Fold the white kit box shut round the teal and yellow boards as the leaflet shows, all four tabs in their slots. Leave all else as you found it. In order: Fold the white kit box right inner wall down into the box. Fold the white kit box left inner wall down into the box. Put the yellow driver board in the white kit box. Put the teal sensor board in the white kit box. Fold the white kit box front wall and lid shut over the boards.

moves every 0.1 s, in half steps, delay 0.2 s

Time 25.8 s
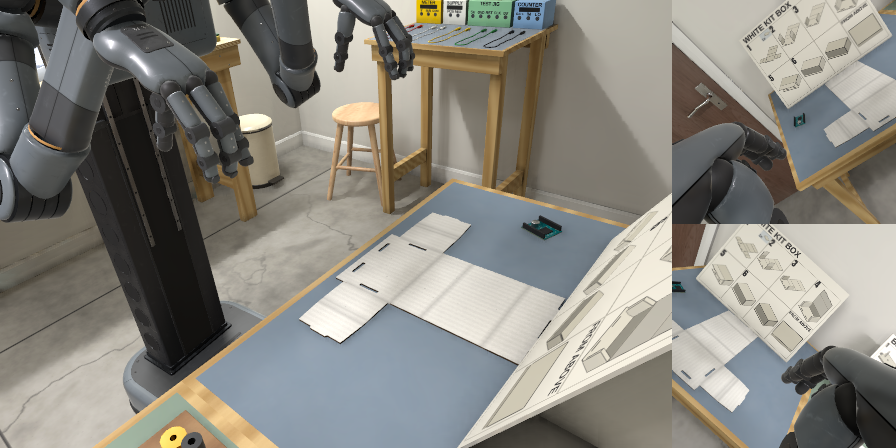C532 R459548372501600498581498441096t517487622i529606624m506607625r482607621e386571402 L510555459499600501420499560096t517513622i529394623m506393625r482393621e471575527

hold
B505500497
B518500489
B534499479
R508506491 B545499471
L509506489 B549499470
B543499475
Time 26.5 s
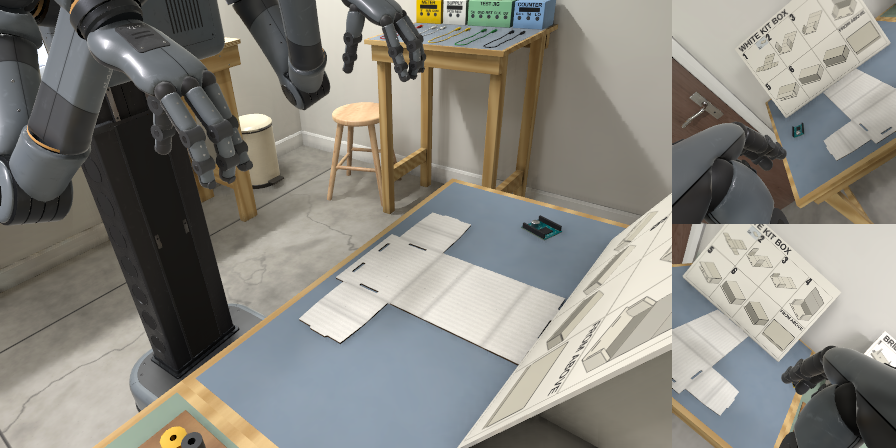C532 R461548364502600497578497438096t517487622i529606624m506607625r482607621e389571398 L515554450499600500423500563096t517513622i529394623m506393625r482393621e478575520

B529499482
R491492511
hold
hold
hold
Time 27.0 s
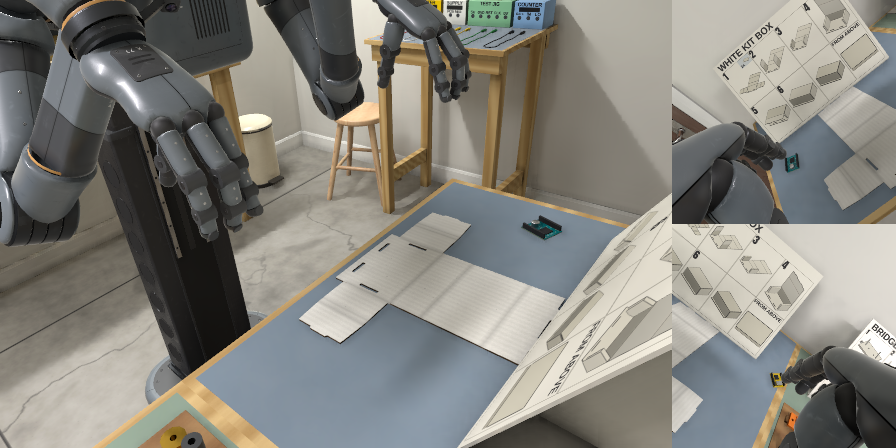C532 R466549349501600498574498432096t517487622i529606623m506607625r482607621e396571387 L525555430499600501427498569096t517513622i529394623m506393625r482393621e494575502

hold
hold
hold
hold
hold
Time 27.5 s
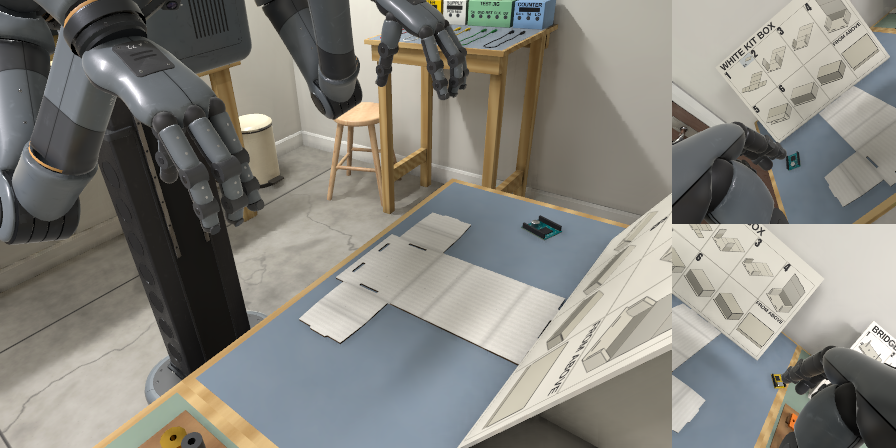C532 R466549349501600498574498433096t517487622i529606623m506607625r482607621e396571387 L525555431499600501427499568096t517513622i529394623m506393625r482393621e494575503

hold
hold
Lm500508500r500502501
Lm500530495r502525501
Li500501500m500553475r505554485
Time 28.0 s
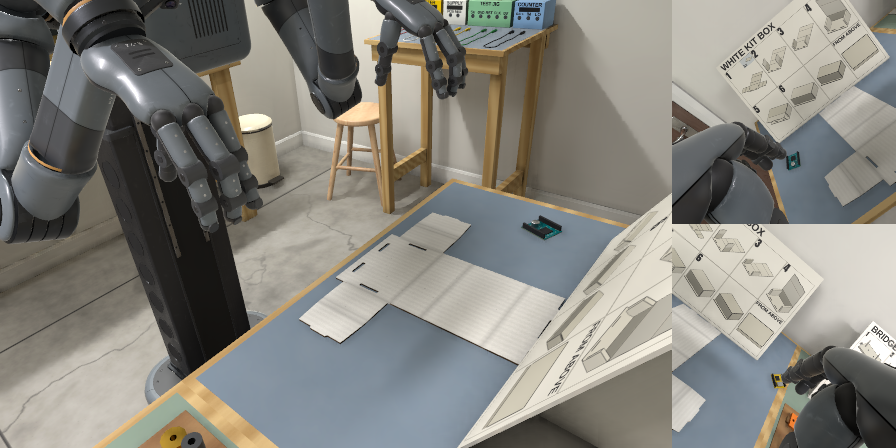C532 R466548350501600498574498433096t517487622i529606623m506607625r482607621e396571387 L525555431499600501427499568096t517513622i529394623m506393625r482393621e494575503

Lm500552454r505560459
Lm500532457r503540447
hold
Lm500502491
Lr500500495
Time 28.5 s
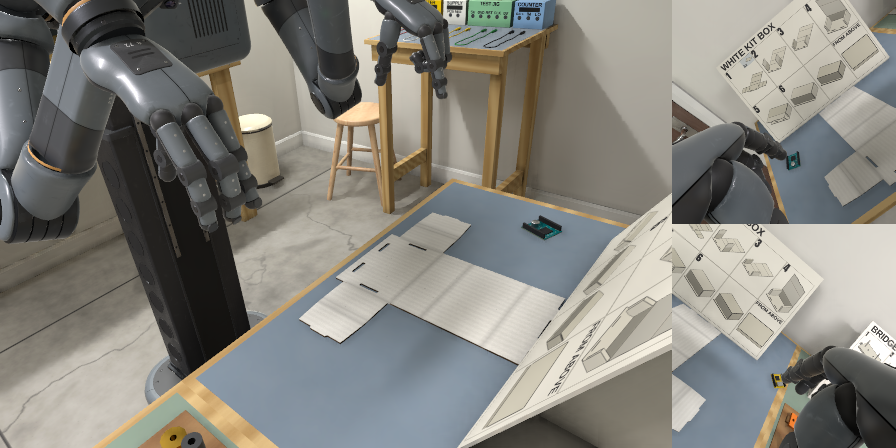C532 R466548350501600498574498433096t517487622i529606623m506607625r482607621e396571387 L525555431499600501427499568071t517513622i529395624m506455580r487459577e494575502

Lr500500498
Rm500492500r500498500
Rm500470495r502475501
Rm500447475r505445485
Ri500499500m500448454r505440460
Rm500468457r502460446
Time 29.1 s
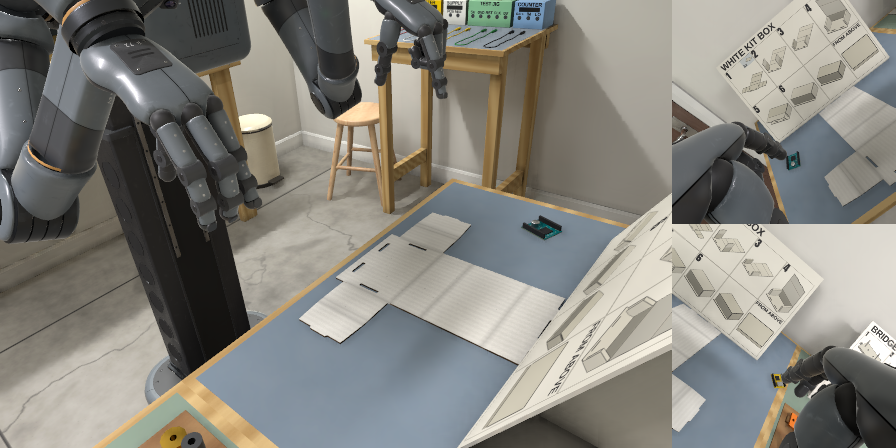C532 R466548350501600498574498433096t517487622i529606623m506596624r483601622e396571387 L525555431499600501427499568071t517513622i529395624m506456575r487460567e494575502

Rr501485464
Rm500498491
Rr500500495
R503504500500494500500t500503501i500497501r500501496 L500504497500506500500t500497501i500503501
R512520505500474497500i499494502 L500516482500526500500i499506502r500500499
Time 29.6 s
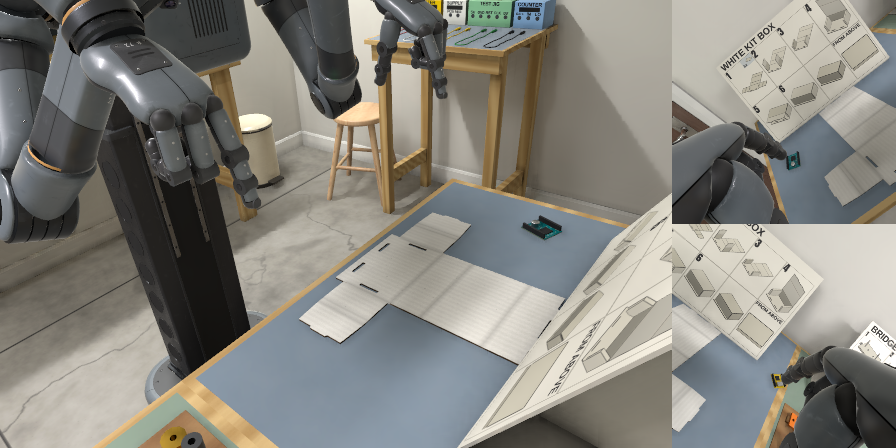C532 R466548350501600498574498433071t517487622i529605624m506544576r487539571e396571387 L525555432499600501427499568071t517513622i529395624m506456575r487460567e494575502

R522536510500452494500t500508502i499487503m500500498r500500497 L498528467497548500500t500492502i499513503m500500498r500500498
R526542512500442494500t500504501i500495501m500499500r500500499 L498534462497558500500t500496501i500505501m500501500r500500499
R525540513500442494500t500507501i500497500m500500501 L500538460497558500500t500493501i500503500m500500501r500500501
R524540516502442493500t500505500i500500499m500500501r500500501 L501538459497558500500t500495500i500500499m500500501r500500501
R524540516502440493500i500498499 L501538459496558501500i500502499
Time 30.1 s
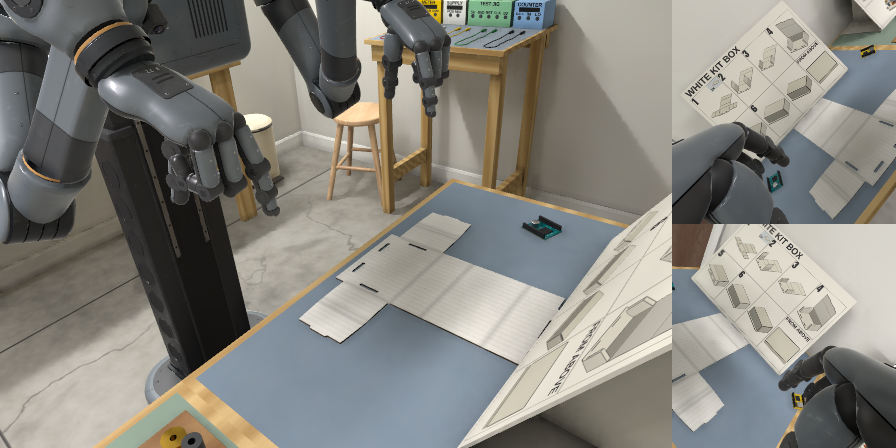C532 R470555352504600499590496458059t517493624i528595626m506544574r487540566e393572390 L524560426499600500450499587060t517507624i528405626m506456574r487460566e493576505

R525542513502440493500t500503500i500497500 L500538457496560501500t500497500i500503500
R523542511500442494500t500505499i500494498 L499538456497560500500t500495499i500506498
R523544511500442494500t500509494e512494492 L497538457497558500500t500491494
R527542513502442493500t500511488i500494494 L499538459496558501500t500489488i500506494
R529540515502442493500t500506492i500495493 L500536460496560501500t500494492i500505493
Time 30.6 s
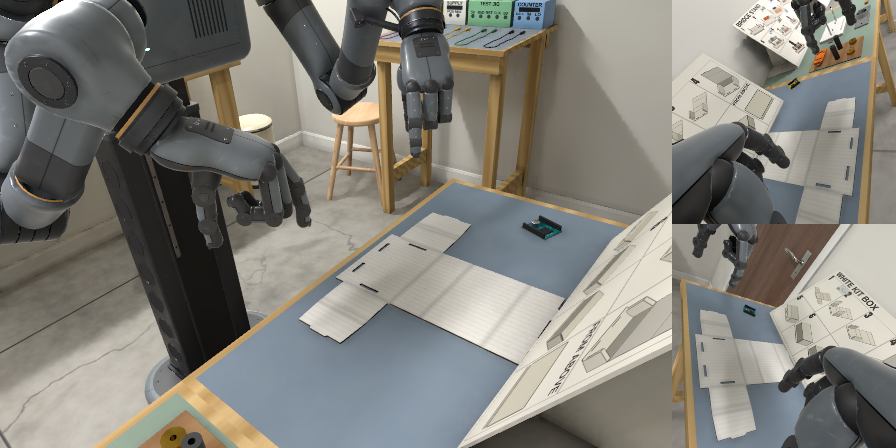C532 R476566356509600503599491511051t517500624i528592625m506544575r487540567e391572389 L524570415499600499503501600052t517500624i528408625m506456575r487460567e497574505

R526542515499442493500t500505491i500493489 L503536460497558500500t500495491i500507489e528480462
R526548515499442493500t500504494i500493491 L501546459497558500500t500496494i500507491
R523560514500448494500t500504494i500496493e521482479 L497558463497552500500t500496494i500504493
R516578510502464496500t500504496i500496496e508490491 L497574476497534500500t500496496i500504496
R508582503502484499500t500503500i500497499m500500499r500500499 L498580491497516500500t500497500i500503499r500500499
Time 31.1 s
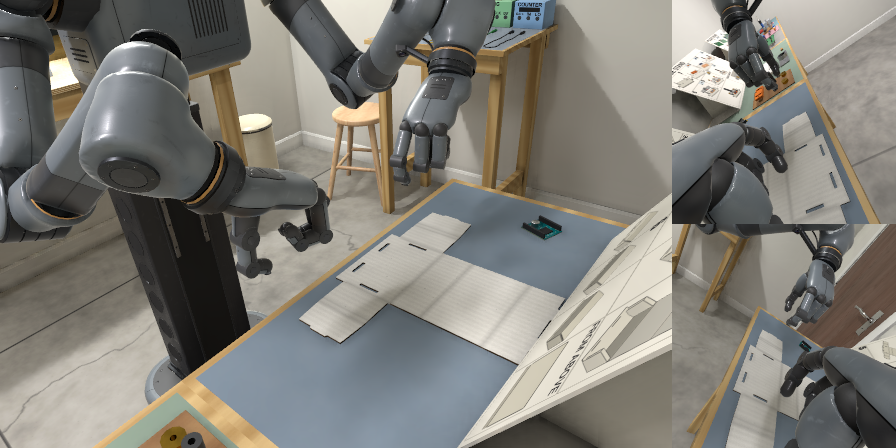C532 R484578360511599509578485561033t517513611i527580613m506544575r487540567e397569384 L524581404498600498554503584033t518487611i527420613m506456575r487460567e505568497

R501552502500496500500t500508499i499493498m500500497r500500497 L496550501t500492499i499507498m500500497r500500497
Rt500501500i500499500m500500501r500501500 L497514503t500499500i500501500m500501500r500501500
R498500501499500498500m500500501r500500501 L498500501500500500500m500500501r500500501
hold
hold
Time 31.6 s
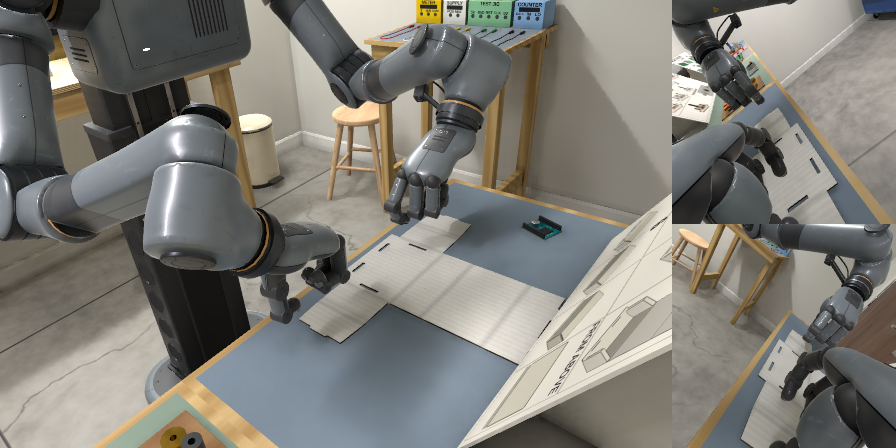C532 R486593361511599512566484573022t518520608i526573609m506544573r487540565e398568384 L523596401497600497568504574023t518480608i526427609m506456573r487460565e504568495

R508524501495500504500 L500518494503500497500
R515546502492500507500 L499538493505500493500
R515550502492500507500 L499546490508500493500
R513540502494500505500 L499542490508500493500
R511528504 L499532493
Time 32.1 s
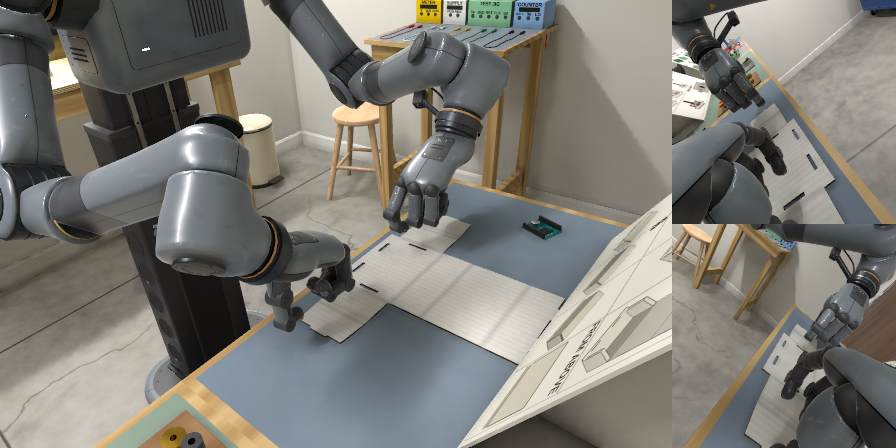C532 R487598361509599509566487574026t517517608i527576609m506544575r487540567e399568384 L523600400499600499568501573026t517483608i527424609m506456575r487460567e504568494

R508514506 L500522497
R508504509 L500512500
R508502509
hold
hold
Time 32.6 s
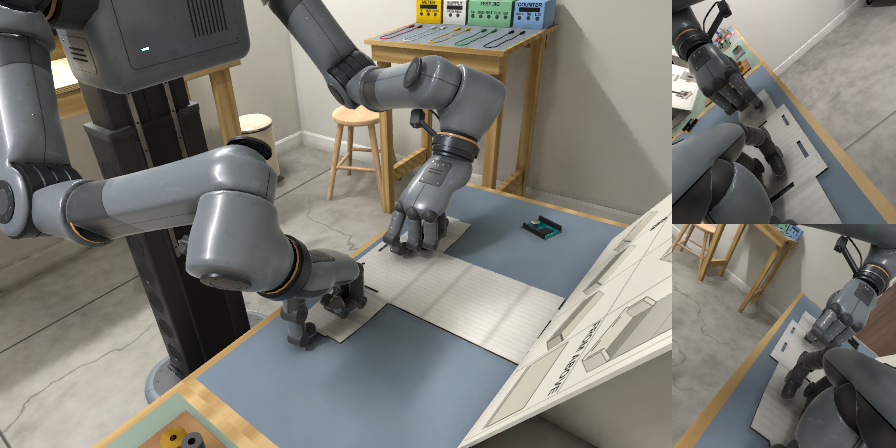C532 R490604362507600506566491574027t517516608i527575609m506544575r487540567e401568385 L523606399502600502568497573026t517483608i527425608m506456575r487460567e504567493

R507504505t500502499 Li500498502
hold
R507502505500500500500 Li500497502
R507498505495500504500t499503499 Li500497503
R510494505491500508500 Lt499500500i500496503
R510488505492500507500
R507484505t500504499 Li500495503
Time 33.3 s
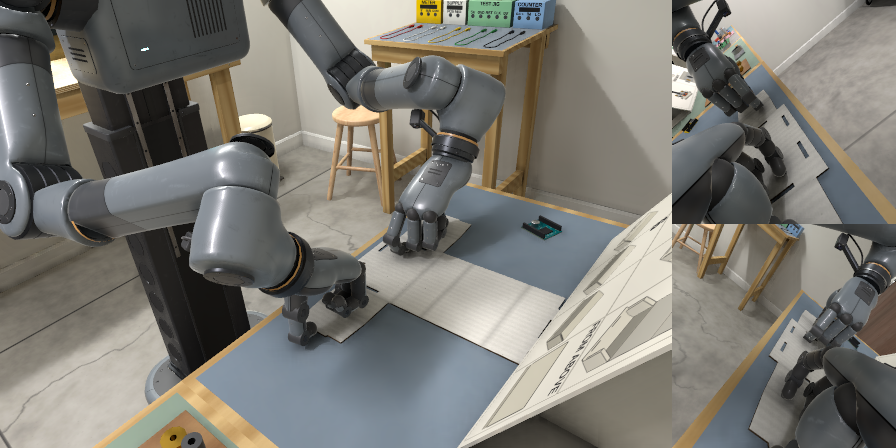C532 R490604362505600504567493574028t518516608i527576609m506544575r487540567e401568385 L523606399502600502568497573026t518483607i526426608m506456575r487460567e504568493

R508482506497498503500 Li501494503
R509480511495498504500 Lt500500501
R513480515492500507500t500504498 Li501493504
R517482517492500507500t500505498 Li501492504
R520486523492500507500
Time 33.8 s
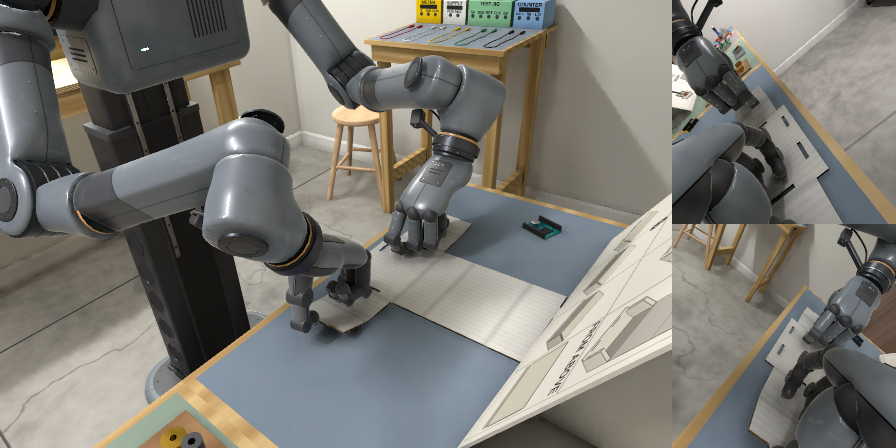C532 R491600363501600499567500574028t517516608i527576609m506544575r487540567e403567384 L523606399502600502568497573025t517483607i526427608m506456575r487460567e504568493

R522492526495498507500t500505498 Li501492503
R525498529 Li501491503
R524506527
R516512518 Li501491503
Rt500501501
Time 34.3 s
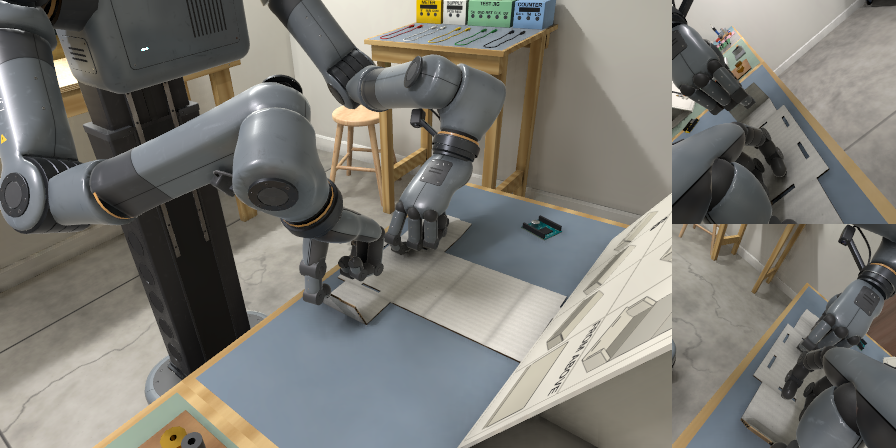C532 R495595368495600492567509574025t517519606i527576609m506544575r487540567e407566383 L523606399502600502568497573025t517482608i526426609m506456575r487460567e504567493

Rt500499502
R500506497t501498502
Li501493504
Rt501498501 Lt501501500
hold
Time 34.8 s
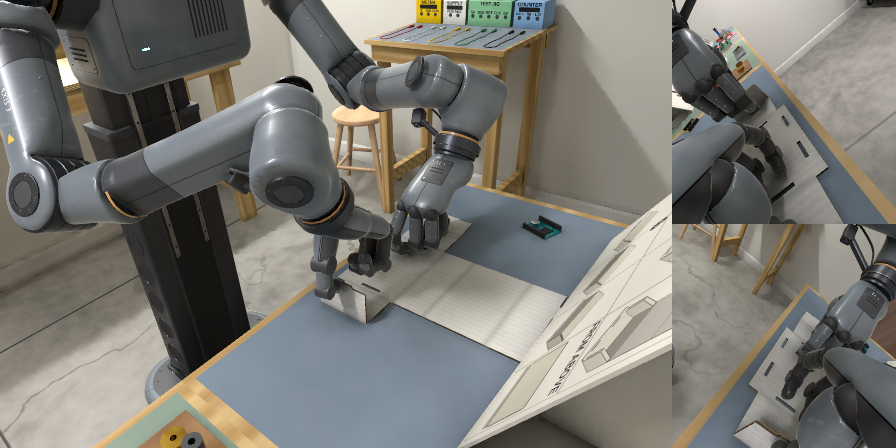C532 R497596370495600493566508575024t517520607i527576609m506544575r487540567e408566384 L523606399502600502568498573026t517483608i527424609m506456575r487460567e504568493

Rt500499500 Lt500501499
Lt500500499
Rt499499500
hold
R499500496503500497500
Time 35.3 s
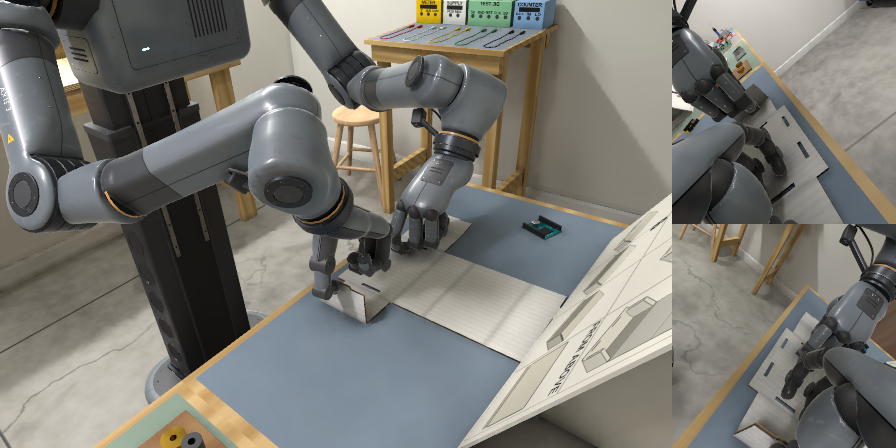C532 R497596370495600493566508574026t518517608i527576609m506544575r487540567e407566384 L523606399501600501568498573027t518483607i527425609m506456575r487460567e504568493

R491494481512500489500
R482488468524500479500t500500499 Li501492503
R478482466533500471500
R481476469536500468500
R486472472539500469500
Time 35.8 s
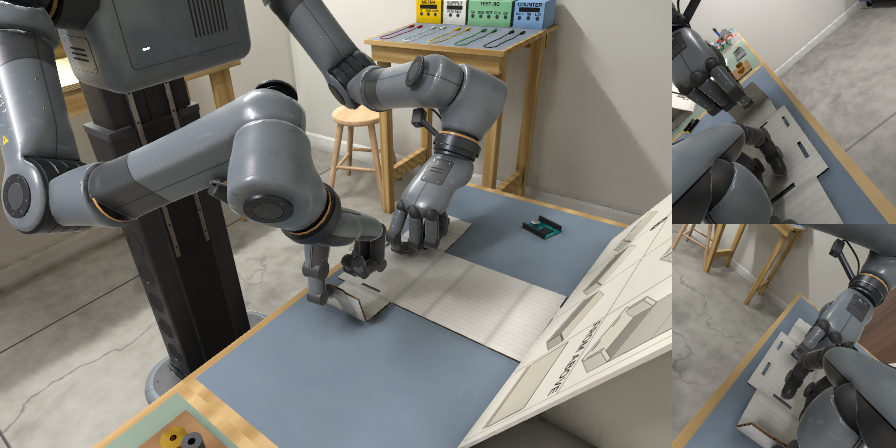C532 R495595367503600502566496575027t517516608i527576609m506544575r487540567e405567384 L523606399501600501568498573027t518483607i527425609m506456575r487460567e504568493

R492474475536500471500
R495486483521500482500 Li501491503
R499496493508500493500
Li501491504
hold
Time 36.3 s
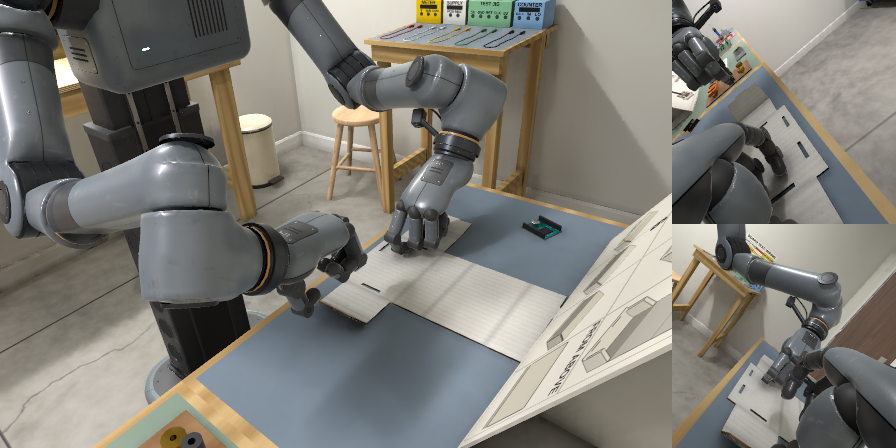C532 R492588361529591531560458568027t517517607i527576609m506544575r487540567e402568384 L523606399501600501568498573027t518483607i527425609m506456575r487460567e504568493

hold
hold
R502504496
hold
hold
hold
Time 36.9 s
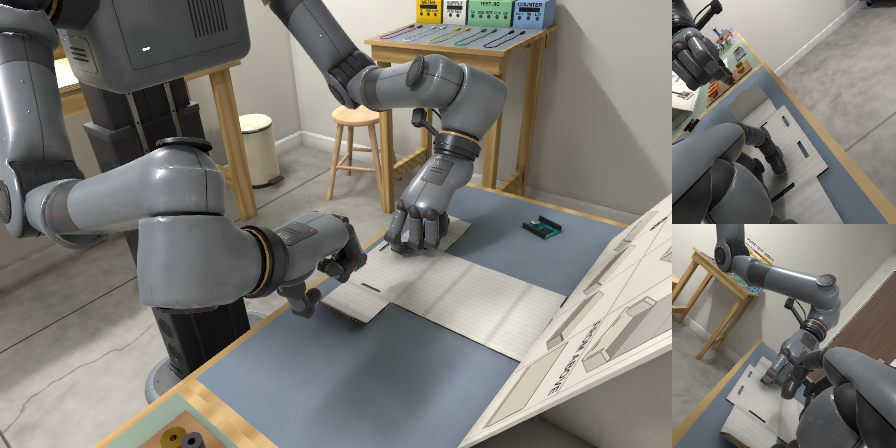C532 R492588361529590532560457568027t517517607i527576609m506544575r487540567e403568384 L523606399501600501568498573027t518483607i527424609m506456575r487460567e504568493

R500502497t500500502i500501502m500500501
Rt500495508i500508510m500502513
Rt500485515i501520515m500513534
Rt500476513i502526511m500543546
Rt500476506i502520504m500554535
Rm500548517
Rt500493499i500503499m500527502
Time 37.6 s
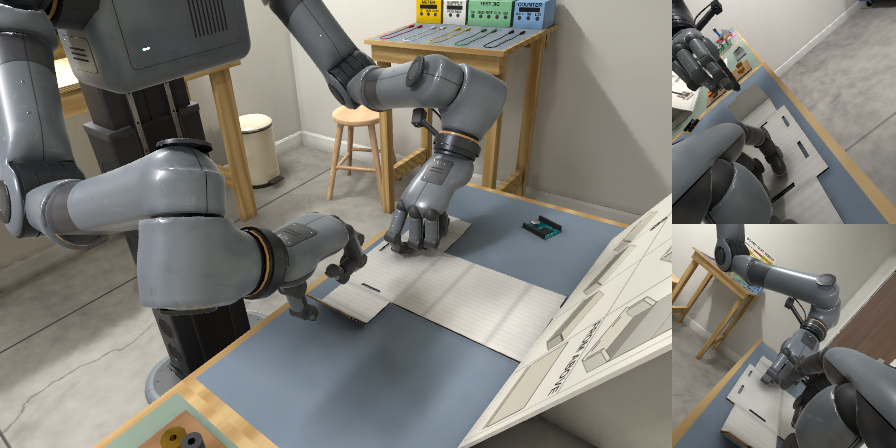C532 R492588361529590532560457568069t517498623i528600624m506567617r487540567e403568384 L523606399501600501568498573027t518483607i527424609m506456575r487460567e504568493

Rm500512500
Rt500499500m500505499
hold
hold
hold
R499508496t500504501i500498500m500495500
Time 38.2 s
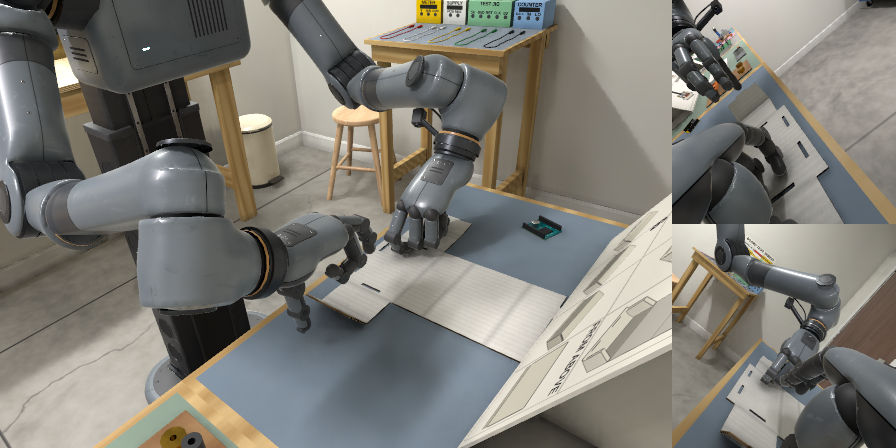C532 R492588361529590532560457568096t517487622i529602625m506607625r487540567e403568384 L523606399501600501568498573027t518483607i527424609m506456575r487460567e504568493

R495514494t500507502i500496500m500492500
R492516491t500511501i500497499m500488500
R493516492502498499500t500511501i500498499m500494500
R493516492t500512500i500494498m500492500
R495514494503500500500t500510500i499491499m500493500
R498514494t500511500i499490500m500488500 Li501492503
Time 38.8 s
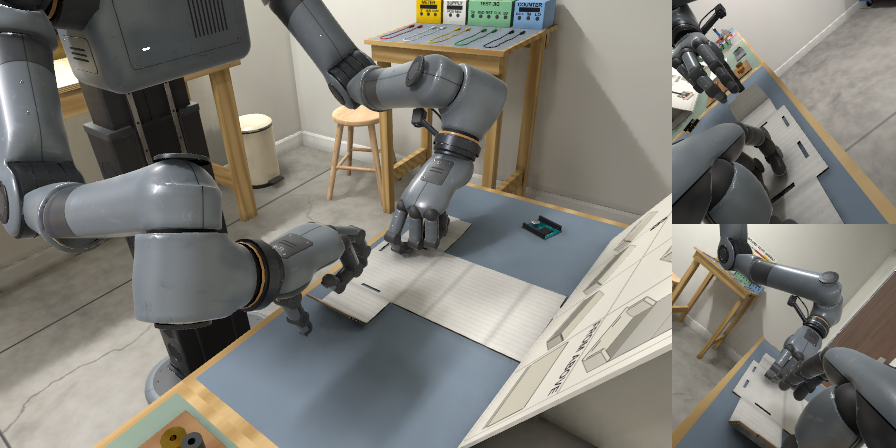C532 R491591360529590532559457568082t517498624i528596626m506596624r487540567e402568384 L523606399501600501568498573027t518483607i527424609m506456575r487460567e504568493

R502514499t500506500i499488500m500488500
R503512500t500509500i499488500m500488500
R504512502t500502500i500499500m500499500
R504514502t500512499i500497500m500496499r500500498
R504512505t500501500i500496500m500496500r500500501
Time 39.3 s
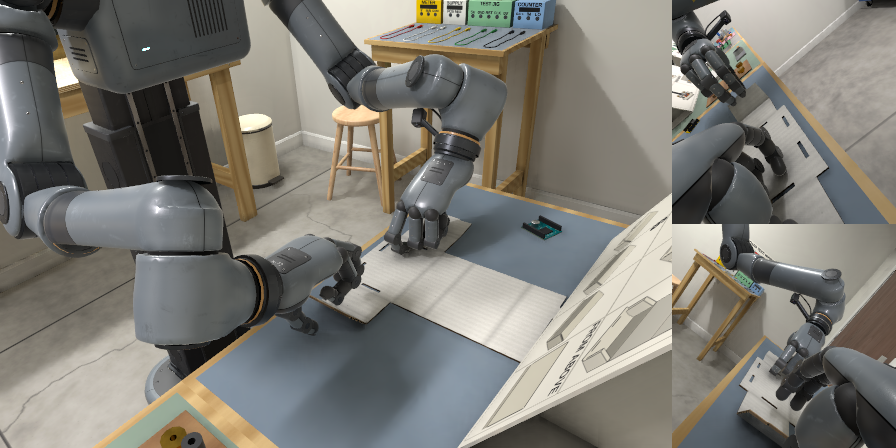C532 R490594360529590533559456567053t517511624i527580625m506581625r487540567e402568384 L523606399501600501568498573027t518483607i527424609m506456575r487460567e504568493

R503508503t500506500i499490500m500489500r500500501
Rt500503500i499495499m500494500r500500501
Ri499494500m500495500
Rt500504500i499495500m500495500
Rt500503500
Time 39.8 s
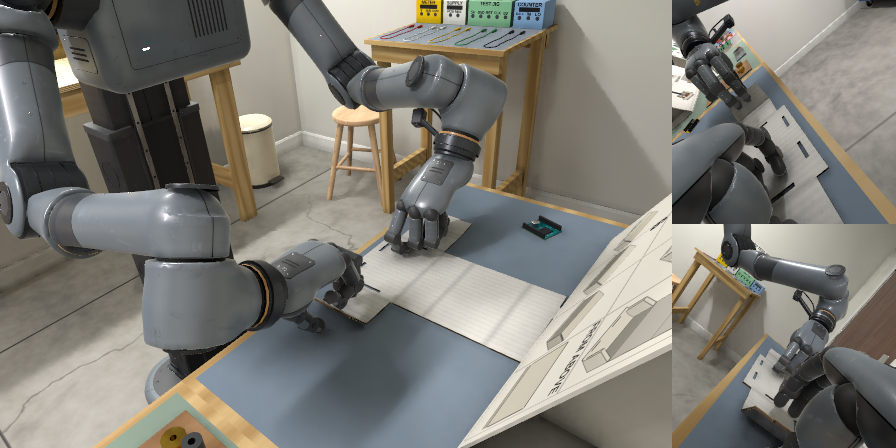C532 R491596361529590533560456567037t517519624i526572625m506572624r487540567e402568385 L523606399501600501568498573027t518483607i527424609m506456575r487460567e504568493

Rt500504500i499494500m500495500
Rt500504500i499494500m500495500
Rt500504500i499494500m500495500
Rt500504500i499494500m500495500
Rt500505500i499494500m500495500
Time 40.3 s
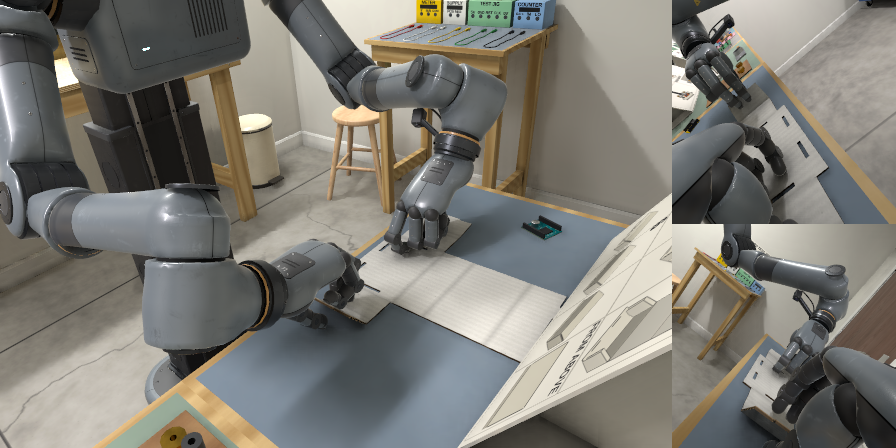C532 R491596361529590533560456567025t517524624i525565625m506566624r487540567e402568385 L523606399501600501568498573027t518483607i527424609m506456575r487460567e504568493

Rt500505500i499494500m500495500
Rt500505500i499494500m500495500
Rt500505500i499494499m500495500
Rt500505500m500495500
Rt500505500m500495500
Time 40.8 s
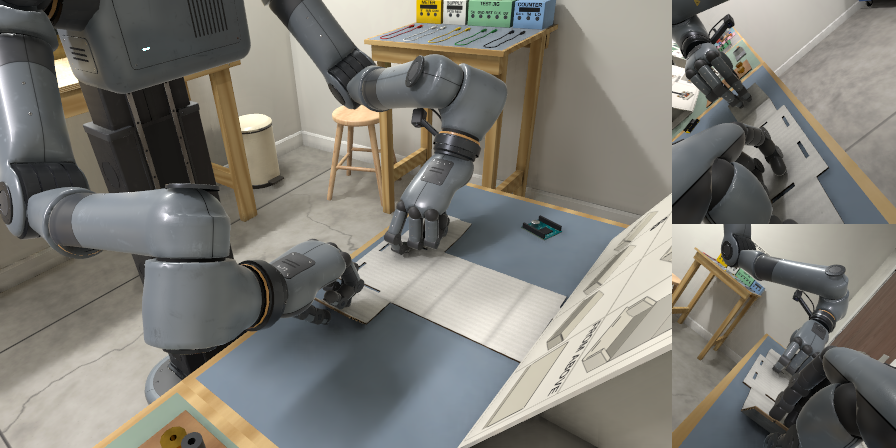C532 R491596361529590533559456567010t517531624i524556625m506558625r487540567e402568385 L523606399501600501568498573027t518483607i527424609m506456575r487460567e504568493

Rt500502500m500499500
Rt501512496i499494498m500496497r500500498
Rt502522491i499488495m500491494r500500497
Rt503527488i499485493m500488493
R502500499498500501500t503524489m500489494r500500497
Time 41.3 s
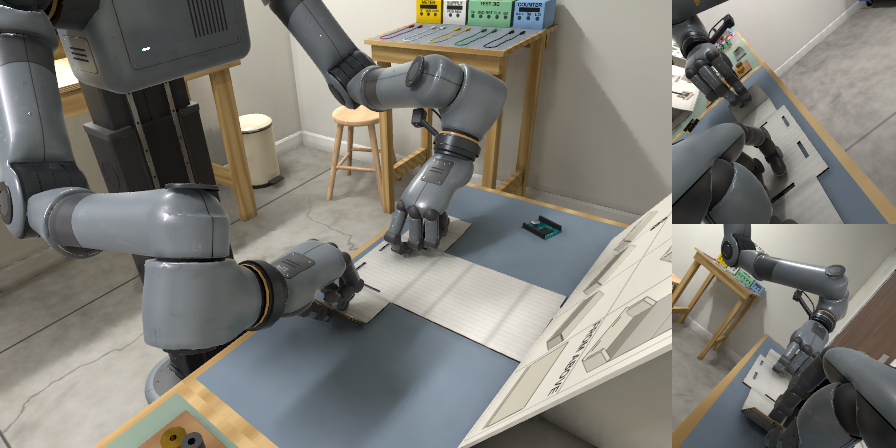C532 R491596361529590533559456567001t517535624i524552625m506553624r487540567e402568385 L523606399501600501568498573027t518483607i527424609m506456575r487460567e504568493

R505490503492500507500t504525489i499484493m500488494r500500497e504504505
R512480511485500513500r500500497
R516474515480500517500r500500497
R517472517479500518500r500500497
R519474518477500520500
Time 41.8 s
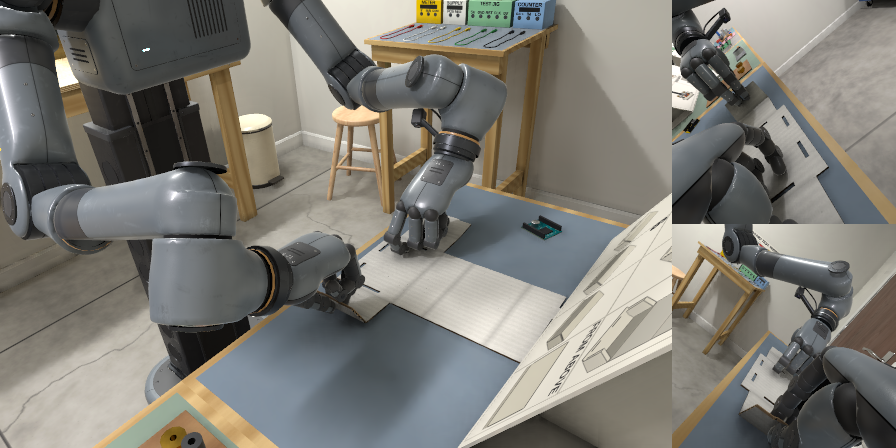C532 R492594362525593528561463570000t517538623i524551624m506552624r487540562e403569385 L523606399501600501568498573027t518483607i527424609m506456575r487460567e504568493

R520474520475500520500r500501498 Li501493504
R521476524473500521500
R522480526474500522500
R524484527476500521500r500501499
R524488524479500518500
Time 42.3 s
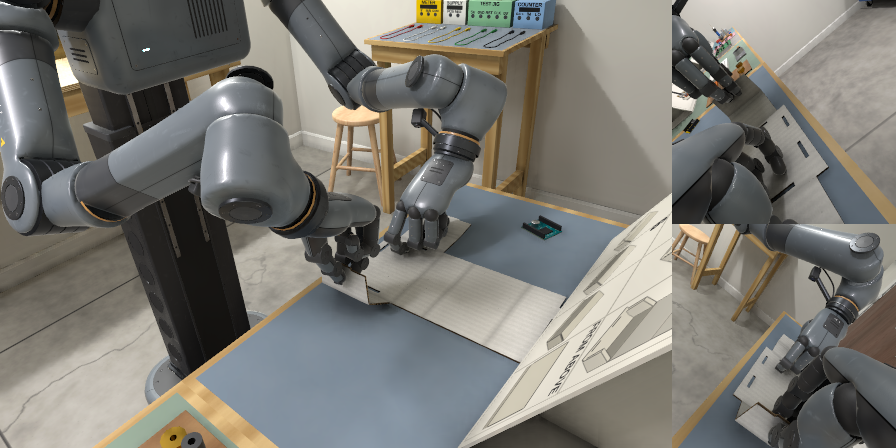C532 R496587367507600506566491575000t517538623i524552625m506552624r487541558e406566383 L523606399501600501568498573027t518483607i527424609m506456575r487460567e504568493

R509496508495500504500
R494506490512500489500
R484512479521500482500
R485514476524500482500 Li501494503
R486514478522500483500
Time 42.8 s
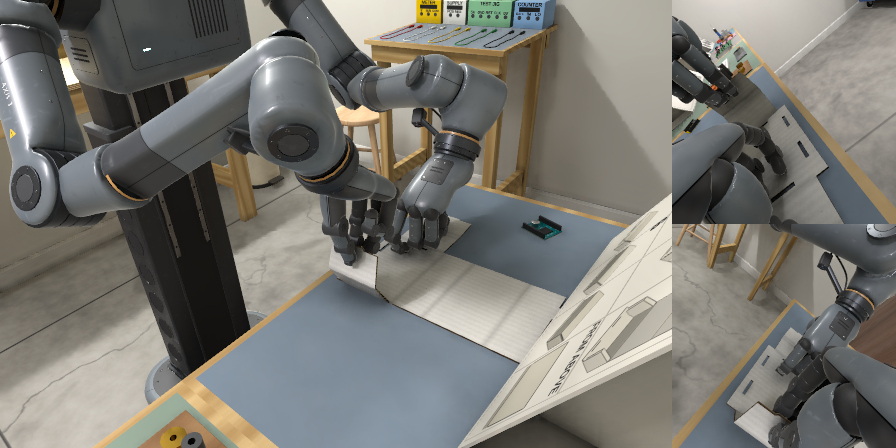C532 R499585371498600496566504575000t517538622i524552625m506552624r487542557e410564382 L523606399501600501568498573027t518483607i527424609m506456575r487460567e504568493

R489514481520500483500t503518493i499487495m500491495r500501499
R492510488512500489500t501506498i500496498m500497498r500501500
Rt500499500i500501500m500501500r500499500
Rt500499500m500501500r500499501
Rt500498500i500502500m500502500
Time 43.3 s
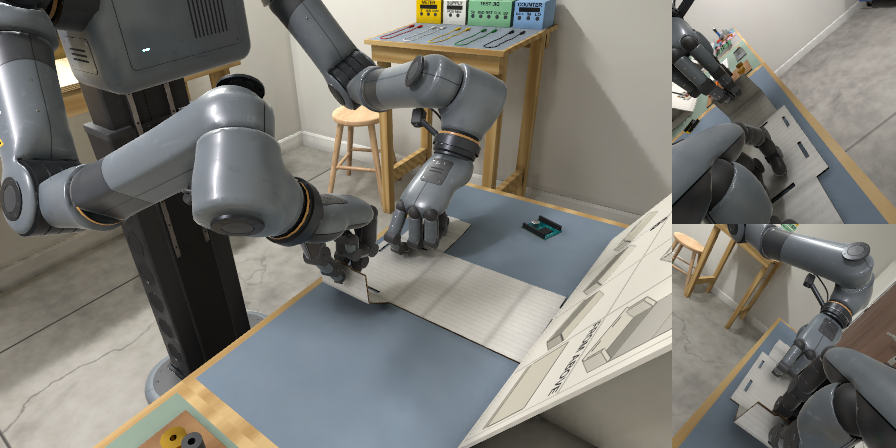C532 R496588367513598514565481574000t517538623i524552625m506552624r486543557e405567383 L523606399501600501568498573027t518483607i527424609m506456575r487460567e504568493

Rt500498500i500502500m500502500
Rt500495500i501508500m500507500r500500501 Li501494502
Rt500490500i501512500m500510500r500499505
Rt500492501i501509500r500498506
Rr500499506
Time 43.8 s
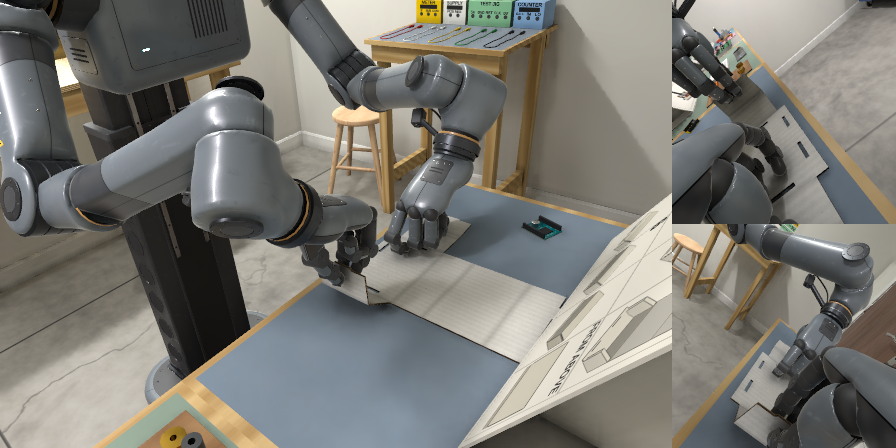C532 R496588367513598514565481574006t517534623i524556625m506556624r487542558e405567383 L523606399501600501568498573027t518483607i527424609m506456575r487460567e504568493

Rr500500504
Rr500500503
hold
hold
R496514493511500491500 Li500495503
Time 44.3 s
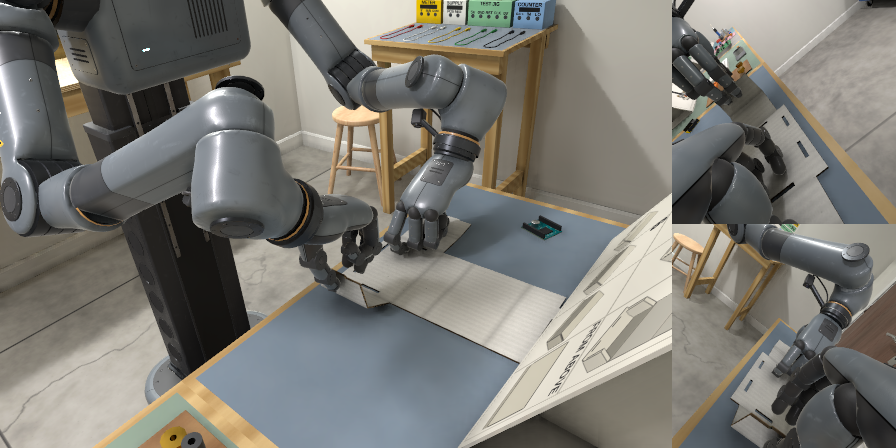C532 R496588366513598514565481574022t516526624i525565625m506565624r487540566e405567383 L523606399501600501568498573027t518483607i527424609m506456575r487460567e504568493

R492526488520500483500
R494534490523500480500t500501500
R498534494521500482500t500502500
R504532499522500483500
R508530503519500486500t500502500
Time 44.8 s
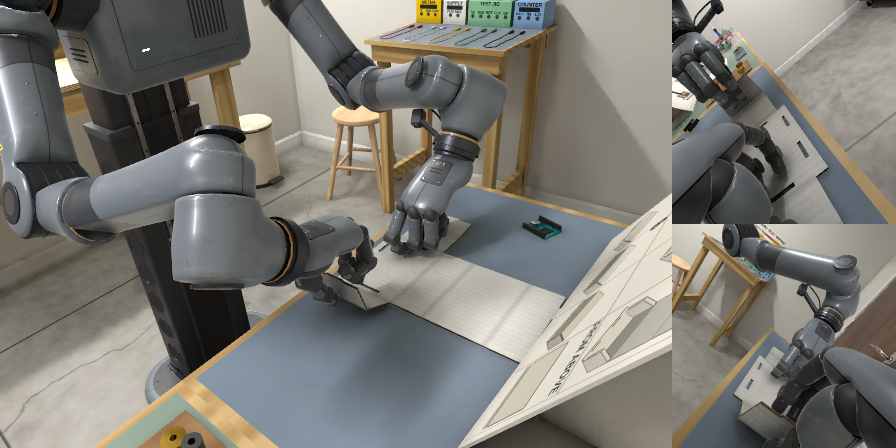C532 R495593365524593526562464570022t516526624i525565625m506565624r487540566e403569385 L523606399501600501568498573027t518483607i527424609m506456575r487460567e504568493

R505518503511500491500r500500501
R504508502
Li500494504
Rt500502500i500496500m500498501
Ri499494500m500496501
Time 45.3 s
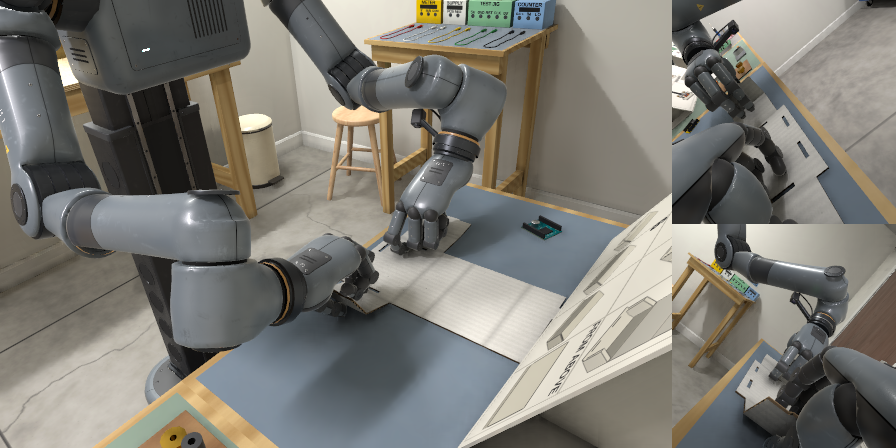C532 R496597366532587537558451565021t516528624i525565625m506565624r487540567e404570387 L523606399501600501568498573027t518483607i527424609m506456575r487460567e504568493

Rm500495500
Ri499494499m500494499
Ri499494499m500494499
Ri499494500m500495500
Rm500495500
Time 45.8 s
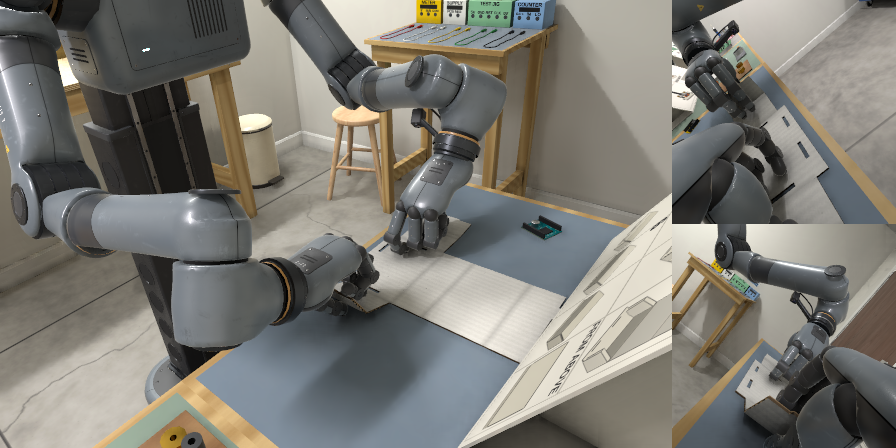C532 R496597366532587536558451566013t516528624i524558625m506559625r487540567e404570387 L523606399501600501568498573027t518483607i527424609m506456575r487460567e504568493

Ri500496500m500495500
Rt501507498i500499499m500499499r500500499
Rt502516495i500495497m500497497r500500498
Rt503526491i499491495m500492494r500500497
Rt503528489i499488494m500488493r500500497 Li501494503
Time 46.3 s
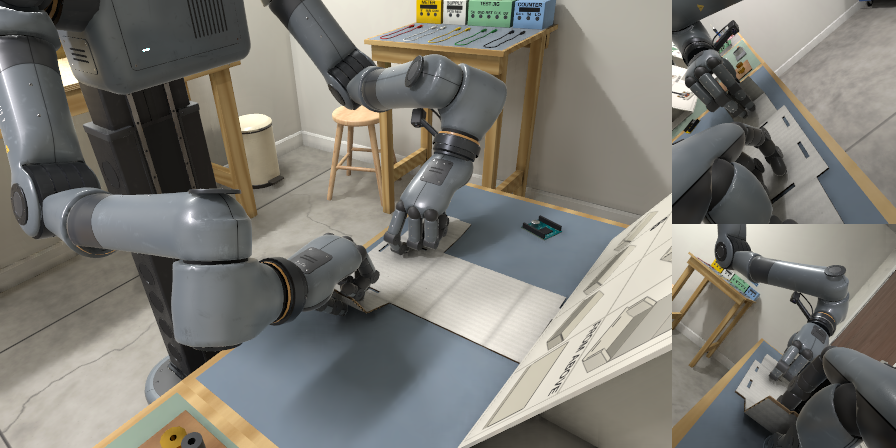C532 R496597366532587536558451566006t517530624i524552624m506553624r487540567e404570387 L523606399501600501568498573027t518483607i527424609m506456575r487460567e504568493

R502502499498500501500t503525491m500487493r500500497
R502502499488500511500t503523491i499488495m500486493r500500497
R503502500477502520500r500500497
R503504503473502524500m500486492r500500497
R503504503473500527500
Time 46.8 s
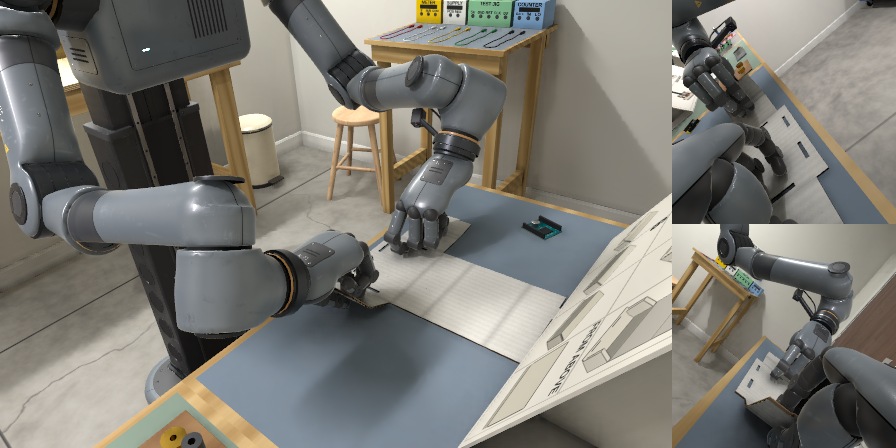C532 R496597366529590532559457568001t517536623i524551624m506554624r487540562e404569387 L523606399501600501568498573027t518483607i527424609m506456575r487460567e504568493

R504506502473500527500r500500497 Li500495502
R503506500471500525500
R503508500471500525500t503524490m500490495r500501497
R504508502470500526500i499488494m500494498
R504508502470500526500t504525490i499489495m500495498r500501499
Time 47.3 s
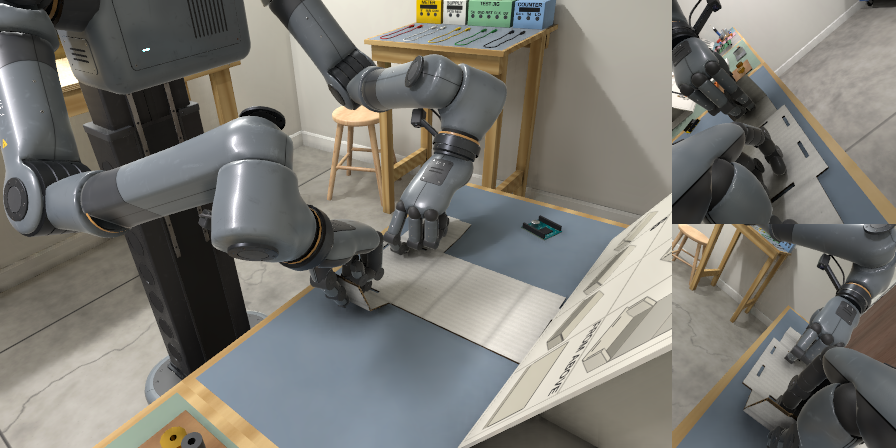C532 R497597367508599508565489575000t516535623i524551624m506549621r487541558e405568385 L523606399501600501568498573027t518483607i527424609m506456575r487460567e504568493

R503508500469500525500e519492497
R501508502470500523500t504527489i499486494m500491496r500501499 Li500496503
R503508503470500523500
R503508503471500525500
R501506502473500524500i499488495m500490494
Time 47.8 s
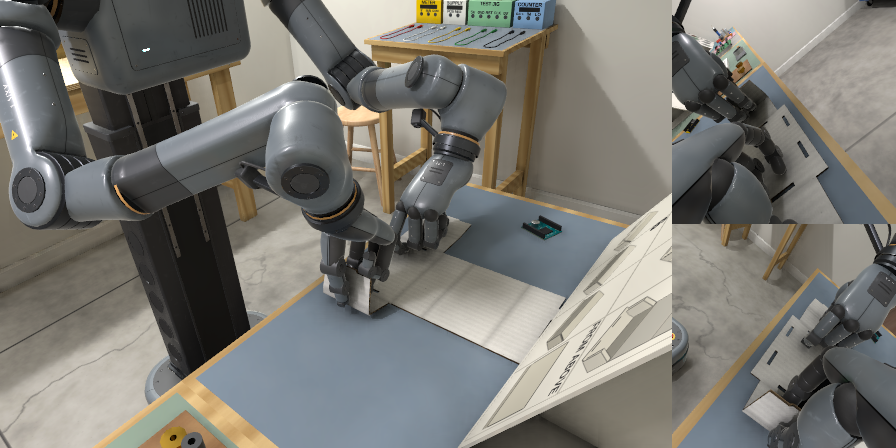C532 R497597368486597483565522573000t516536623i524549623m506550623r486542557e410565383 L523606399501600501568498573027t518483607i527424609m506456575r487460567e504568493

R500506500482500516500
hold
hold
R496500493511498491500 Li500497503
R495496491523498480500
